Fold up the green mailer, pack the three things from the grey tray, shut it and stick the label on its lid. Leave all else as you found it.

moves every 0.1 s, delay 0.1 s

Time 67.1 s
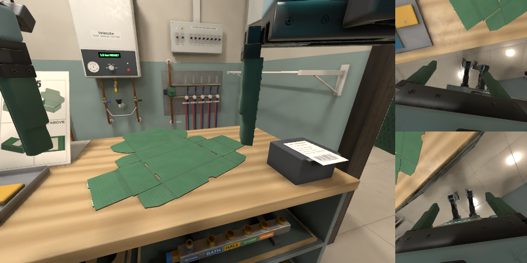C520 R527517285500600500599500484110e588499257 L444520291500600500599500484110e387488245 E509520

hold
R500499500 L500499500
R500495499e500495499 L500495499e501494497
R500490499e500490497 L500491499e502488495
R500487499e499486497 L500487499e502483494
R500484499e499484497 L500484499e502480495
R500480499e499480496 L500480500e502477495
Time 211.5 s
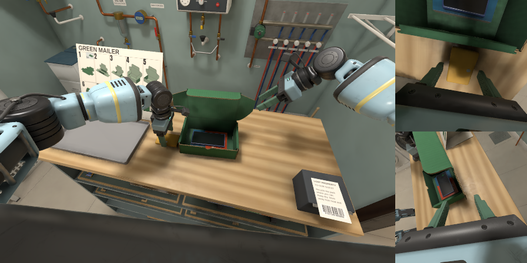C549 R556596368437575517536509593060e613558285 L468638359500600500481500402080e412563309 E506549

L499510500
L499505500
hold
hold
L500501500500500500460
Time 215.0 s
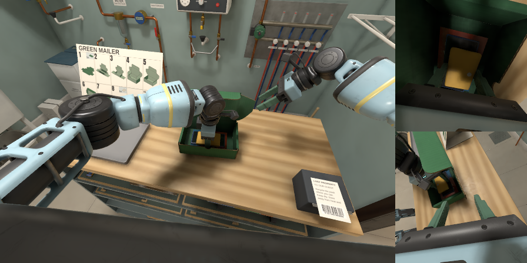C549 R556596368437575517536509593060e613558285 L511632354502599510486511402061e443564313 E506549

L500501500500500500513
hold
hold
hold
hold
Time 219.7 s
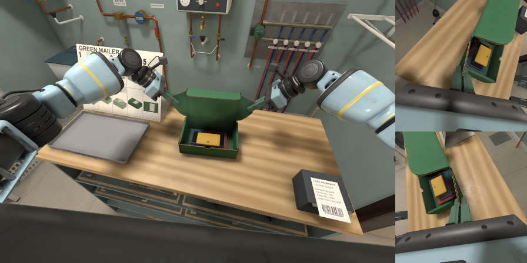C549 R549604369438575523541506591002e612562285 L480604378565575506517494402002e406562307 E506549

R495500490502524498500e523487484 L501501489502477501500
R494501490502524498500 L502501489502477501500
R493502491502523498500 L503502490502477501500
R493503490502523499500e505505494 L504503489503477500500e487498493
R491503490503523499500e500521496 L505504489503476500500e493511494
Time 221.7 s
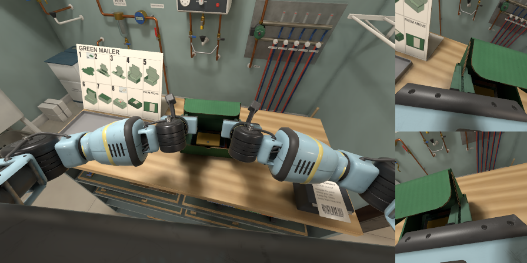C549 R536609355515543589598503483002e601585282 L487609362508543590600498493002e407585299 E506549

R500514490522501498500 L496515490521498497500
R501513493519500497500 L496514492519500498500
R502510495515500497500e497510494 L497512495515500499500
R502505497508500498500 L498507497509500499500
R501501499503501500500
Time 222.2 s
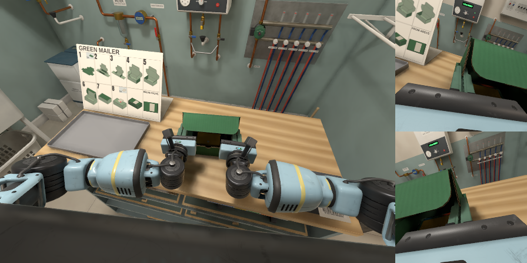C549 R536615351514512598599503485002e601592277 L487615358510512599599497491002e407594293 E506549

R501500501 L498502500500499500500
R501500501
R501500501500501500514
hold
hold
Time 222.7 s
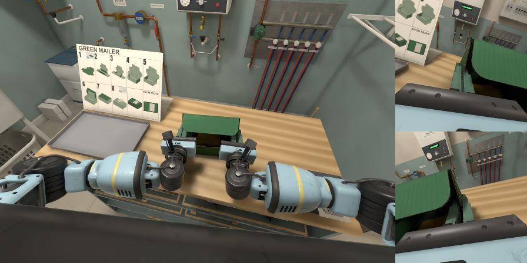C549 R536615352515512598599503484016e600592278 L487615358509512599600497491002e406594293 E506549

hold
R499499494
R495497474
R495495460499499499500e506506491
R508494471495495497500e521492491
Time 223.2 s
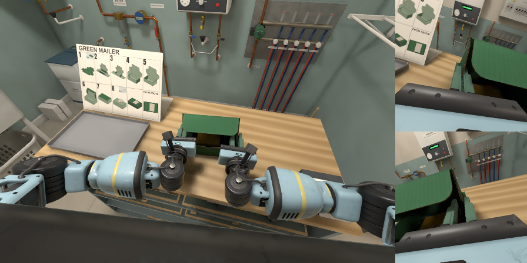C549 R535614342515513598599503485016e601594275 L487615358509512599600497491002e407594293 E506549

R522492489491490493500e538475490
R528489499485484488500e549458488
R525486502480480485500e549446487
R515481506479479485500e538443492
R507477509480479486540e525445497
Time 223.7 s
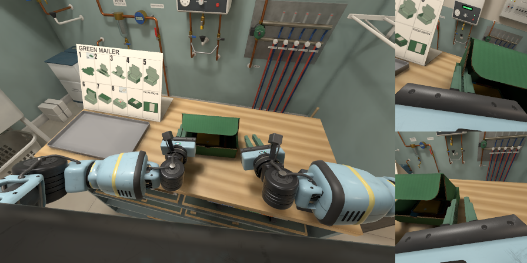C549 R546606341490543590596479521019e623572270 L486615358509512599600497491002e406594293 E506549

R503477509481480487540e515448501
R500477508482481488533
R498480506482482488500
R496481506482483487500
R494480506482482487500e488470515
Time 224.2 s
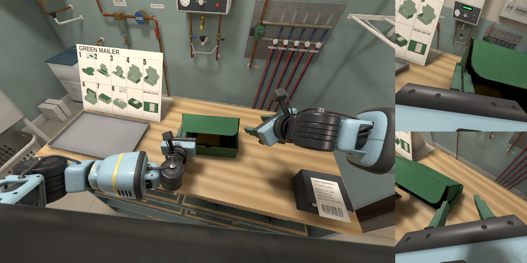C549 R546596344477571567578472556059e626546273 L486615358509512599600497491002e406594293 E506549

R488482506480480486500e479477522
R481488506478478485500
R473492506477477484500
R470499504477477484500
R470501503478477484500
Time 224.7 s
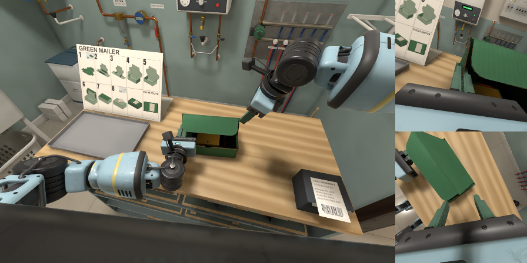C549 R535589348483596524540485590059e607536289 L487615358509512599600497491002e407594293 E506549

R471502504478477484500
R472502504483482487500
R473503503490489492500
R476507503496495497500
R477513504499499499500
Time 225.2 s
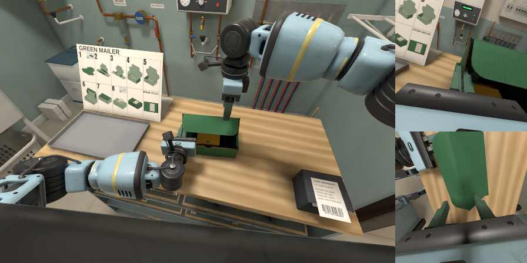C549 R520591349499600494512506599059e578536301 L487615358509512599600497491002e407594293 E506549

R483520505e482508504
R490525503500500500489e491510502 L499501501499499500514
R496522501501500500500
R499513501503500500500
R499505500503500500500 L499497483
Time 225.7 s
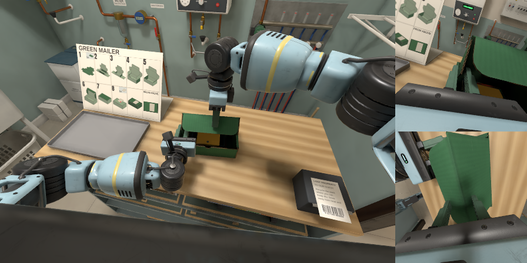C549 R515601350499600496512504599048e573540302 L486616358508513599600497492016e407594293 E506549

L496496459e491505490
L487496464490501501500e481503487
L478493489477501503500e474498487
R500501500 L473494504470501504500e476495489
L474495511469502505500e484493494
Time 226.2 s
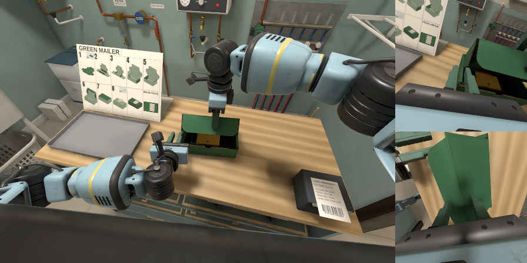C549 R515601350500600497512503599048e574540302 L478613347508540591600498492016e397594287 E506549

L476497513468502505500e494495499
L480499519465502505500e509498508
L485501524463502505500e521491522
L496502521471515506500e514483522
L506502512484535506500
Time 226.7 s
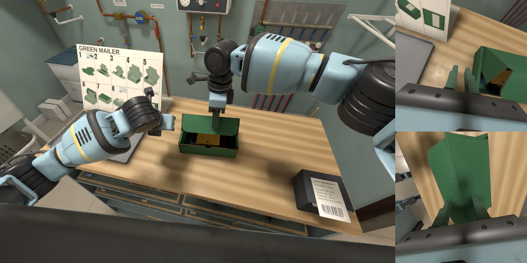C549 R515602350500600497512503599048e573540302 L469612357509586551598501480016e400589293 E506549

L510504505494547504500
L510506504497549503500
L510506505498548503540e499484509
L510505506498547503540e507483514
L509504506498546504540
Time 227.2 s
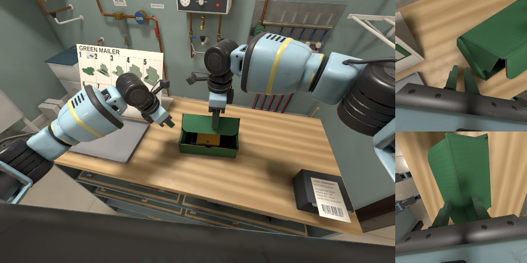C549 R515602350500600497512503599048e574540302 L474615361536591522547502412030e399581297 E506549

L510505504497546504536
L511507504497544503500
L514510502499529502500
R500501500502500500493 L516514499
R500504500512500498500 L511514498
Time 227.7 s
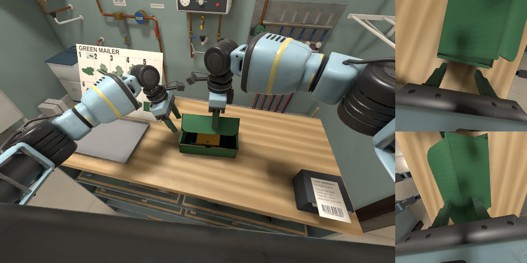C549 R515602350500600499512501599045e574540302 L481620362537593495488500401066e413577305 E506549

R501507500523500497491 L505513499500500500500
R501510499529500496500 L502509500
R500512498531500496497
R499517494530500497500e504496499
R499520491527500497500
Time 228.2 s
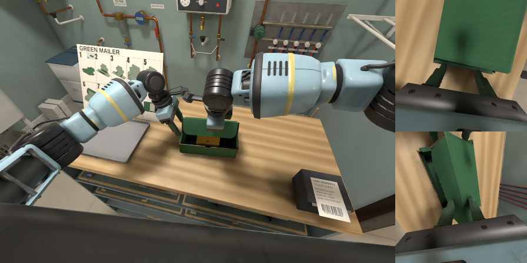C549 R515608349506584553510446584034e581536300 L483623362537593495488500401066e414579305 E506549

R499514493517500498500
hold
R500500500
R500501500499500500505
hold
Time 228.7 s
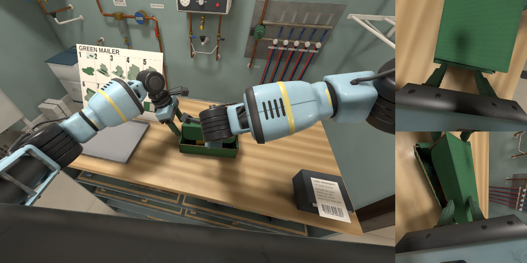C549 R514611347507579561510438578036e580537301 L483623362537593495488500401066e414579305 E506549

R500500501500500500500
R500500501500500500495
R500504501503500500500
R500509500508500499500
R500514499511500498500
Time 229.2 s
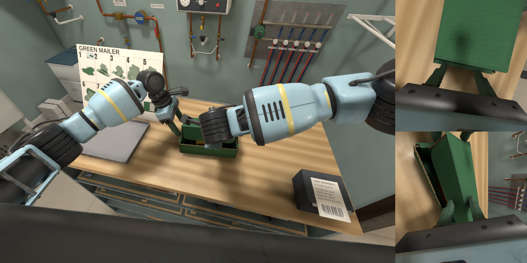C549 R514613347508574567509432573035e579539301 L483623362537593495488500401066e414579305 E506549

R500514499511500499500
R500511499500500500500
R501507498484500502517
R500504495471500503500
R499503490464500504530
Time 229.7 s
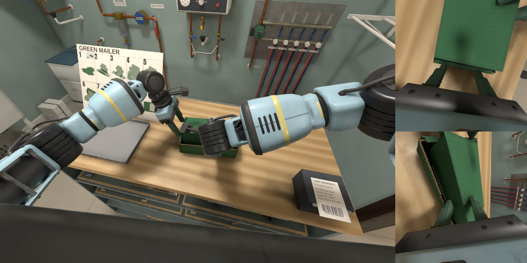C549 R514617344507587548510451587059e580541301 L483623362537593495488500401066e414579305 E506549

R497505487468500505500e502500499
R497511485477500504500
R497516486485500502500
R498517490490500501500
R499515496495500501500
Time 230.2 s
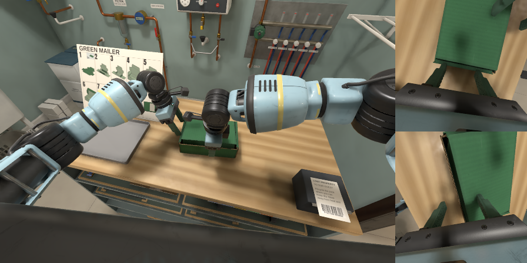C549 R513623338502599517512483598072e580545301 L483623362537593495488500401066e414579305 E506549

R500512498
R500507500499500500500
hold
hold
R500482500 L498493500
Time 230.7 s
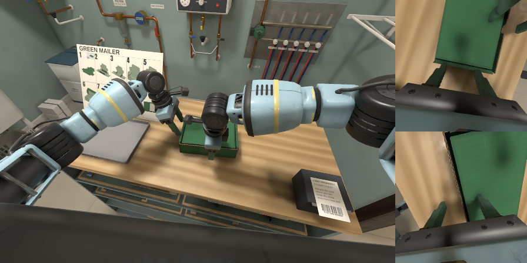C549 R513624338502599516512484598072e580547301 L483623362537593495488500401066e414579305 E506549

R503464501500500500462e507478498 L497483501500500501460
R523469506507500499500e522476493 L498478505502499502460
R545490508515501497500e537485488 L500482506502499504460
R558500510523502496500 L501486507502500506460
R561499511530502494500 L500486508503500506464
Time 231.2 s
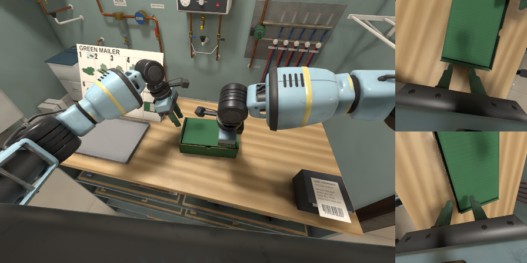C549 R529614341506593536512463592034e594537296 L482614364532595498488502401022e415573307 E506549

R556498507532502494500e538495480 L499485507503500505500
R551500501531502495500e533503481 L499485506503500505500
R545501488530502494500 L499485506503500505500
R538502472529502494500 L499488505502500505500
R531501462530502495500 L499490505502499504500
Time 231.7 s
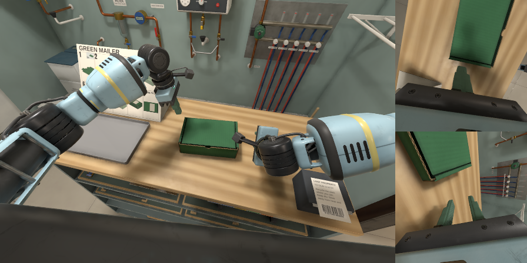C549 R556614337516557580508418557034e613542286 L482605368523597503488506401000e418567310 E506549

R525502457531502495500e505541494
R519503457529502495500e498544498
R513502463522502496500e499543494
R509502469516502497500e506543485
R507502472514501497500e516549468
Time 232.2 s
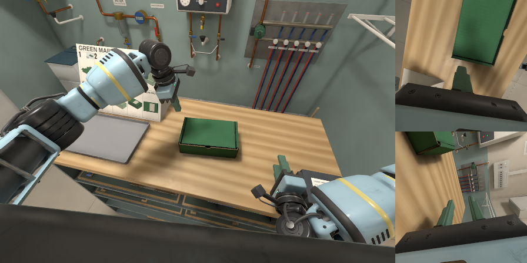C549 R566615314521513597504401512034e616564280 L481604368521598504489507401000e419566310 E506549

R508504468512501497500e522551454
R510505457507501497500e523543447
R510505447e521534445
R509506440501500499500e518529443
R511506441e517521440
